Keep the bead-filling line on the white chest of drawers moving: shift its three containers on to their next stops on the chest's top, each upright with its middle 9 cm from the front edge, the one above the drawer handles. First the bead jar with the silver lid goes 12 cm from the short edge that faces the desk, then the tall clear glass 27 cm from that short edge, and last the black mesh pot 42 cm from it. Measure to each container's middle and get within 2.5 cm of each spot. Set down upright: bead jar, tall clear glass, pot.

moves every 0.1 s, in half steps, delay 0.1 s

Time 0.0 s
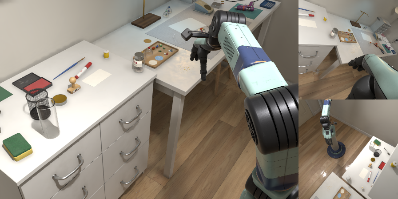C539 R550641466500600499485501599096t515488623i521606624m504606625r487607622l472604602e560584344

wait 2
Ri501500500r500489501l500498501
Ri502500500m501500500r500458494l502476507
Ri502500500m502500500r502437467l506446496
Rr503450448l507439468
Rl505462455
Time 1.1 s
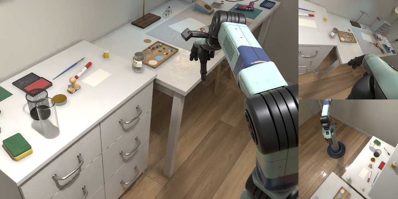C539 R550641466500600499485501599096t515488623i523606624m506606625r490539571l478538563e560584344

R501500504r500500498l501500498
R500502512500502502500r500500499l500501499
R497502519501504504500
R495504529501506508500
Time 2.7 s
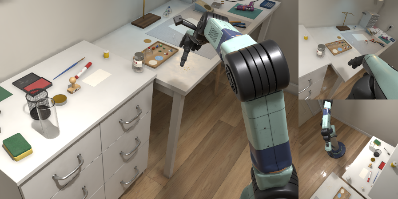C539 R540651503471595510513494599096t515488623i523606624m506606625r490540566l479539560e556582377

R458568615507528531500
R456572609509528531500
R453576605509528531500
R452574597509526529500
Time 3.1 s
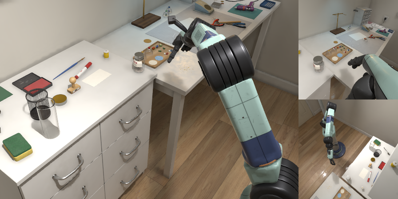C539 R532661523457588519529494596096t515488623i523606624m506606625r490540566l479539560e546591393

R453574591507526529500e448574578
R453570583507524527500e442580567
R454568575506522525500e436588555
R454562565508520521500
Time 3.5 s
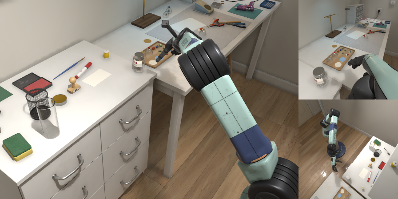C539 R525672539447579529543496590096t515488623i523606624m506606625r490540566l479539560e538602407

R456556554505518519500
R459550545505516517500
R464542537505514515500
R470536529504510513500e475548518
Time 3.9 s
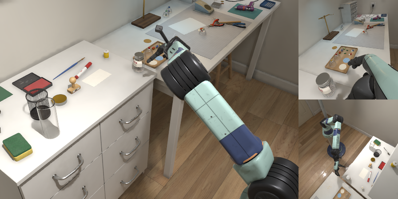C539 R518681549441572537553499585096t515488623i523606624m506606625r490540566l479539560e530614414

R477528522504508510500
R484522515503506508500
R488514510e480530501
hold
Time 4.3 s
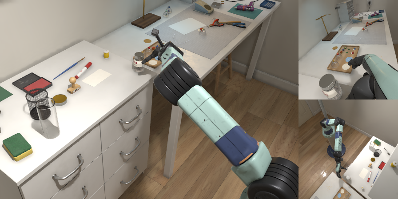C539 R513686553439567542557501582096t515488623i523606624m506606625r490540566l479539560e527622417

hold
hold
hold
R498502500
R496506503
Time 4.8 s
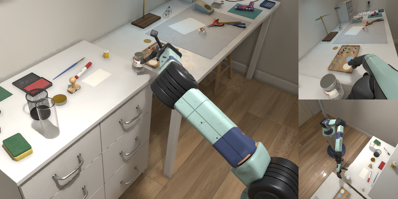C539 R512687554439566543558501581096t515488623i523606624m506606625r490540566l479539560e525624417

R491512508
R486518513
R477526518
R471532521
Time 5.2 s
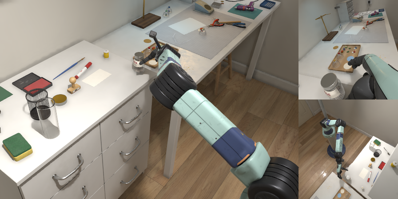C539 R511689555439566543558501581096t515488623i523606624m506606625r490540566l479539560e524626418

R467538524
R466540524
R464540526
R466540524
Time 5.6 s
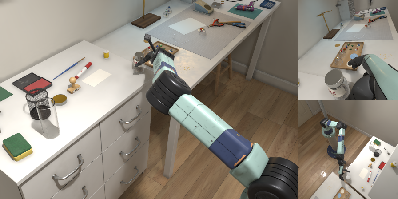C539 R506695559439567543558501581096t515488623i523606624m506606625r490540566l479539560e522634420

R471534521
R476528516
R484520513
R489516508
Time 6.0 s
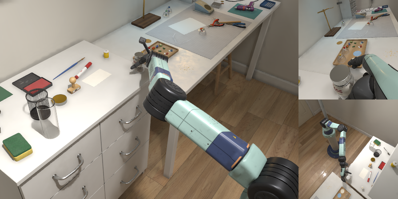C539 R501701562439566543558501581096t515488623i523606624m506606625r490540566l479539560e520643423

hold
hold
hold
Rt500505501i500493501m500495500
Ri500492501
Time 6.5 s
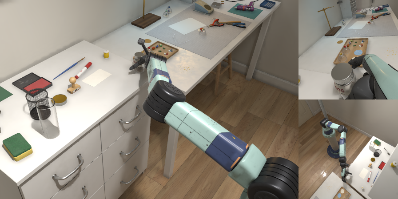C539 R500702563439566543558501581096t515488623i523606624m506606625r490540566l479539560e520645424

Rt500506501i501493501m500495500
Rt500506500i501495500m500495500
Rt500506500i500495500m500495500
Rt500505500i500496500m500495500
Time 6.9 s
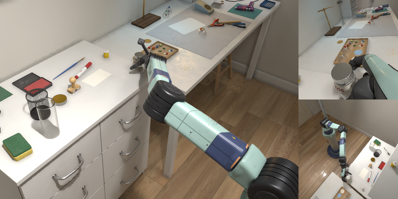C539 R500702563439566543558501581088t515495624i524596626m506600625r490540566l479539560e520645424

Rt500506500i500496500m501495500
Rt500506500i500495500m501495500
Rt500506500m500495500
Rt500506500i500496500m500495500
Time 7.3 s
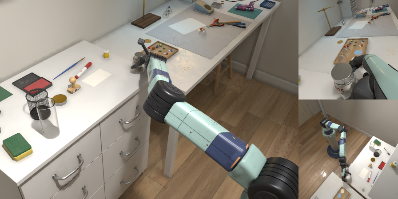C539 R500702563439566543558501581074t515503624i524590626m507593625r490540566l479539560e520645424

Rt500505500i500495500m500495500
Rt500505500m500495500
Rt500505500i500495500m500495500
Rt500505500i500495500m500495500
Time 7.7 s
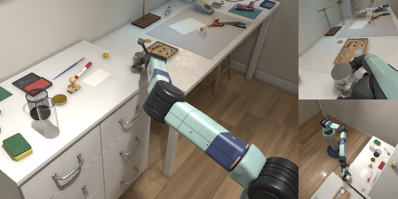C539 R500702563439566543558501581062t515509624i524584625m506587625r490540566l479539560e520645424

Rt500504500i500495500m500495500
Rt500504500i500495500m500495500
Rt500504500i500495500m500495500
Rt500499500i500500499m500495500
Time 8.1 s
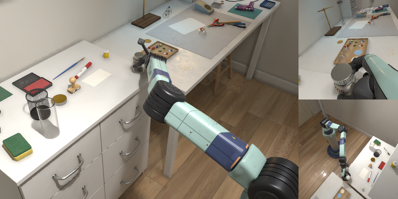C539 R500702563439566543558501581051t515514624i524579626m506581625r490540566l479539560e520645424

Rt500504500i500498500m500499500
Rt501512499i499495500m500496499r500500497l500500498
Rt501520497i499491499m500493498
Rt501521496i499490498m500491497r500500497l501500497
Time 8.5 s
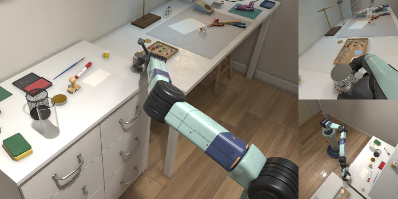C539 R500702563439566543558501581048t515515624i524578626m506579625r490540565l479539559e520645424

Rt501521496i499488498m500489497r500500497
Rr500500497l501501497
Rr500500497
Rr500500497l500500498
Rr500500497l500500498
hold
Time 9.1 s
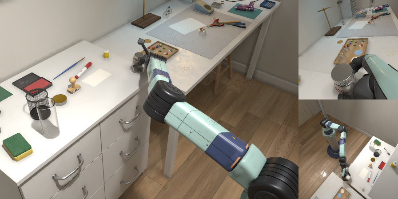C539 R500702563439566543558501581047t515516624i524577625m507579625r490540560l479540555e520645424

Rm499490498r500501498l500501498
hold
R498498500
R498496500r499501499l500501499
R500492500
R500486500
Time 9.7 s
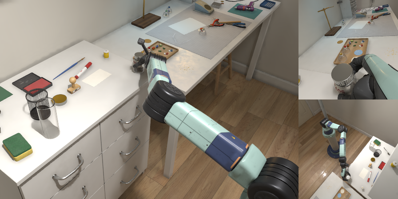C539 R500702563439566543558501581047t515516624i524577625m506579625r490541557l479541552e520645424

R502482500r500501499
R499476496
R497474492
R491472485
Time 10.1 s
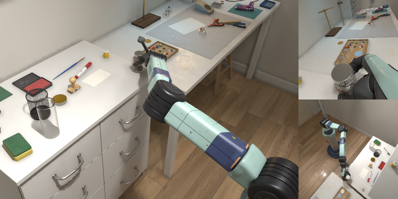C539 R500700563439566543558501581047t515516624i524577625m506579625r490542556l478541551e520644424

R487474482
R482478475
R477482469
R474490466
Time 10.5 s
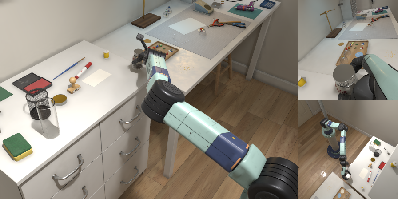C539 R498695560439566543558501581046t515516624i524576625m506578625r490542556l478541551e518642420

R472494464
R467500463
R469506463
R472510466
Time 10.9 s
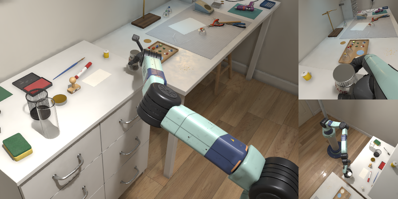C539 R494694555439566543558501581046t515516624i524576625m506578625r490542556l478541551e515641415

R474516468
R479520473
R484524478
R491526485
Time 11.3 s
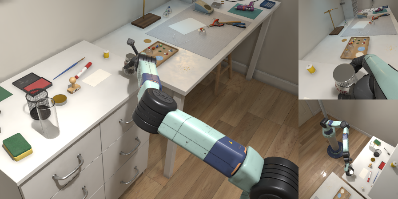C539 R489696549439566543558501581046t515516624i524576625m506578625r490542556l478541551e512642410

R494526491
R495524495
R498520498
R498514500
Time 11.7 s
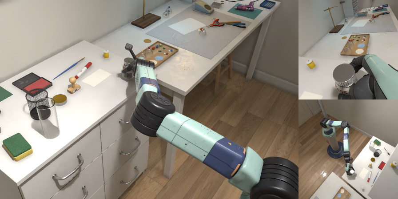C539 R488700547439566543558501581046t515516624i524576625m506578625r490542556l478541551e511644408

hold
R500504500
R500502500
hold
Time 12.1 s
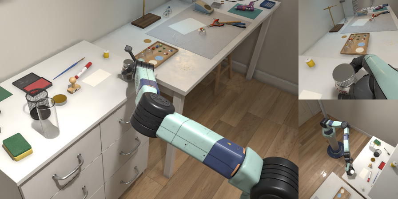C539 R487702547439566543558501581046t515516624i524576625m506578625r490542556l478541551e511644409

hold
R500502500t501516498i499492499m500492499r500501500
Rt500505500i500497500m500497500r500501500
Rt500499500i500501500m500501500r500499500
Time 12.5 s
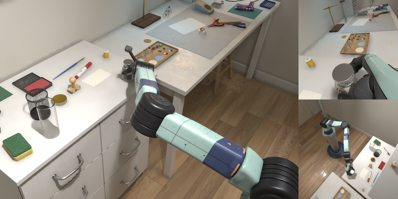C539 R488702547439566543558501581046t515516624i524576625m506578625r490543556l478541551e511644409

Rt500497500i500503500m500503500r500499500
Rt500496500i500505500m500505500
Rt500483500i500518500m500517500r500499504l500499501
Rt500474498i499523500m500525500l500498505
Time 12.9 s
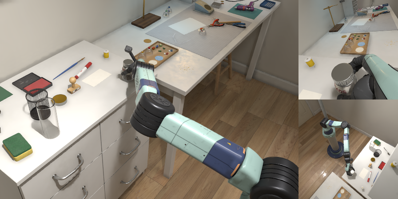C539 R488702547439566543558501581055t515512625i524581626m506583625r490542556l478541551e511644409

Ri499519499r500499507l500499504
Rt500489498i500509498l500499503
Ri500504499r500500504l500500502
hold
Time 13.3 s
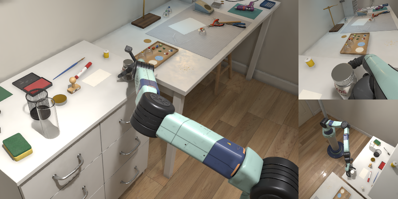C539 R488702547439566543558501581096t515488623i523602626m506606625r490540564l478540556e511644409

Rr500500502l501500502
hold
Rl500500502
Rl500500502
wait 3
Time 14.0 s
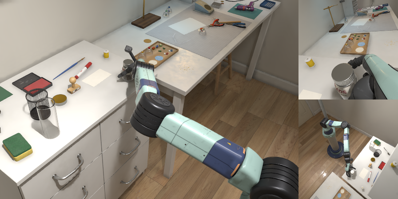C539 R488702547439566543558501581096t515488623i523604625m506606625r490540566l479539560e511644409

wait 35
R504496497
R507492495
R516480487
R523472480
R534460474
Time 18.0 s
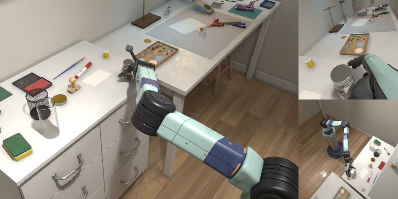C539 R489700546439566543558501581096t515488623i523604625m506606625r490540566l479539560e511642408

R540452471
R542452473
R538460475
R529470481
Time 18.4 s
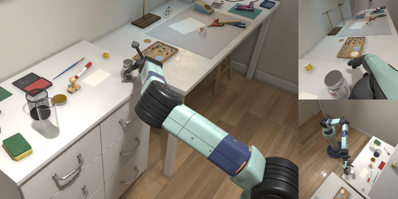C539 R495693542439566543558501581096t515488623i523604625m506606625r490540566l479539560e514632405

R520478488
hold
hold
R502498500
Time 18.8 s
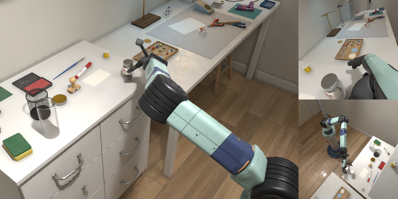C539 R498690540439566543558501581096t515488623i523604625m506606625r490540566l479539560e517625403

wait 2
R500500498
R501498494
R500496488
R499492482500500502500
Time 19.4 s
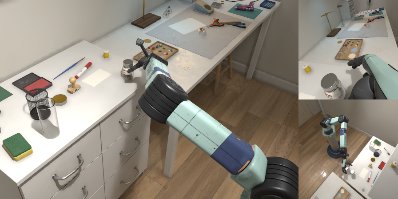C539 R499689539439566543558501581096t515488623i523604625m506606625r490540566l479539560e517625403

R496490476
R493488469500500502500
R491486457500500502500e500478462
R487484449503498504500e496480452
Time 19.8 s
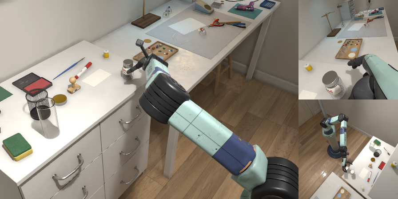C539 R498688536438566543558501581096t515488623i523604625m506606625r490540566l479539560e517622400

R486484442503498504500e504470449
R479484435503498504500e509462448
R473482425503498506500
R466486417503498506500
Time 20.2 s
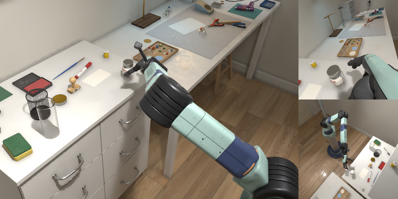C539 R495685526436564543557501582096t515488623i523605625m506606625r490540566l479539560e517618392

R462486409503498506500
R459484403505498505500
R455484400505498507500
R450486397505498507500
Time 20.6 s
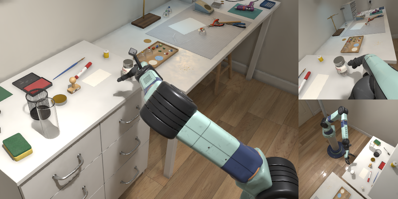C539 R489682511434561544556501583096t515488623i523605625m506606625r490540566l479539560e518613379

R446486394503498508500
R443486392503498508500
R441490390505496507500
R439490389505496507500
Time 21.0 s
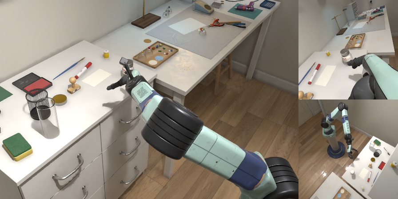C539 R480679493431557545555502583096t515488623i523605625m506606625r490540566l479539560e519611363

R437490391505496507500e527488422
R437488393503498508500
R434490398505498507500
R433490402505498507500
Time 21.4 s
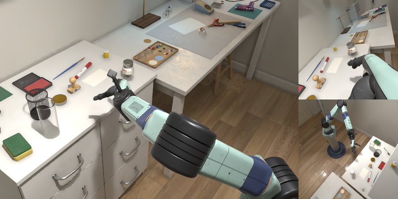C539 R470678476428552545554502584096t515488623i523605625m506606625r490540566l479539560e523609350

R431492402505496507500
R433494406503496508500
R436498411503498508500
R438502421503498506500
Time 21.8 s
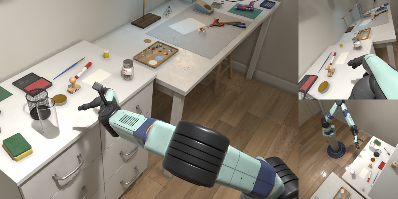C539 R458676460425548545552502585096t515488623i523605625m506606625r490540566l479539560e528606343

R440504431503498506500
R441506441503498506500
R443506451503498506500
R447506460503498504500
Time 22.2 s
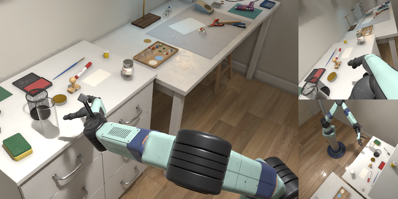C539 R449677448423545546552502586096t515488623i523605625m506606625r490540566l479539560e529607339

R453508473503498504500
R460510480
R468510489
R474508492502500502500
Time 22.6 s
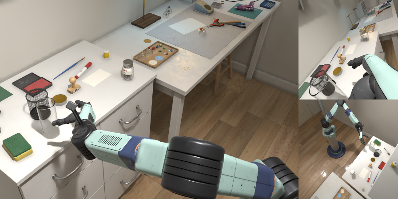C539 R441678444422543546551501586096t515488623i523605625m506606625r490540566l479539560e527610338

R483508497
R489506498
R496502499
hold
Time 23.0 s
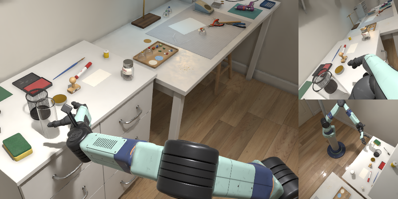C539 R438679443422542546551501586096t515488623i523605625m506606625r490540566l479539560e525613338

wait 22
R498502502
R495502505
R487506508
R478510514
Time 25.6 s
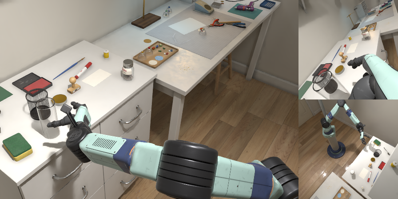C539 R437679444422542546551501586096t515488623i523605625m506606625r490540566l479539560e525613338

R470518517
R463522522
R459524523
R456524526
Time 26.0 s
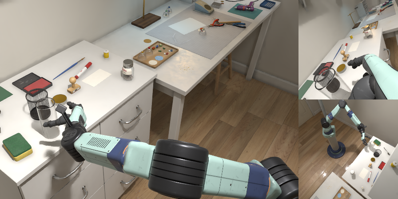C539 R433682446422542546551501586096t515488623i523605625m506606625r490540566l479539560e521616341

R455524524
R455524524
R461522523
R469518519
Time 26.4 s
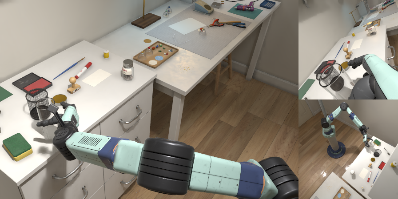C539 R425686450422542546551501586096t515488623i523605625m506606625r490540566l479539560e516621346

R478512514
R487508508e490516504
R492504503
hold
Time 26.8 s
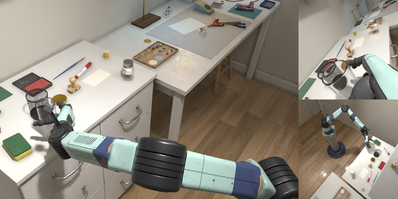C539 R422688453422542546551501586096t515488623i523605625m506606625r490540566l479539560e513624350

hold
R500500500
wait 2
Rt500508502i500495501m500495500
Rt500511502i500495501
Ri500497500m500495500
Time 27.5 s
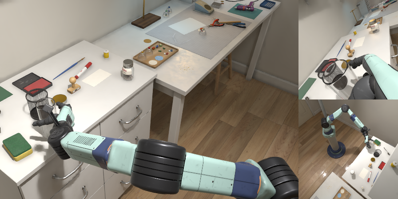C539 R421688453422542546551501586096t515489623i523603625m506605625r490540566l479539560e512625349

Rt500506500m500495500
Rt500504500m500495500
Rt500504500i501504498m500495500
Rt500505500i501508498m501495500
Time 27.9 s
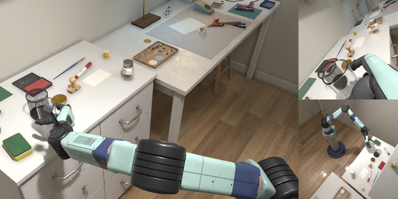C539 R421688453422542546551501586081t515500624i523595627m506598625r490540566l479539560e512625349

Rm501495500
Rt500504500i500507498m500495500
Rt500504500m500495500
Rt499504500m500495500
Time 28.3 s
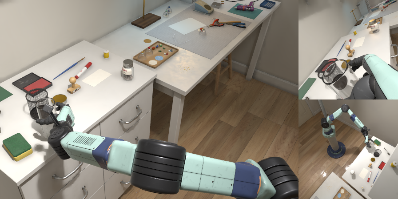C539 R421688453422542546551501586077t515505624i524603625m507592625r490540566l479539560e513625349

Rt499504500m500495500
Rt500504500m500495500
Rm500495500
Rt500503500m499500500
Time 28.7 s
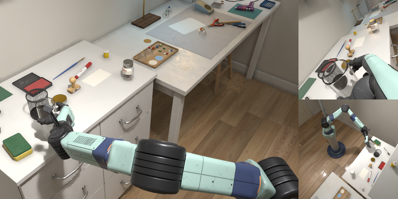C539 R421688453422542546551501586070t515510625i524604625m506586625r490540566l479539560e513625349

Rt500498500m500501500
Rt500506499i500496501m500496499r500500499l500500499
Rt501515498i500492502m500491498r500500497l500500497
Rt501523497i500489503m500487498l501500497
Rr500500497
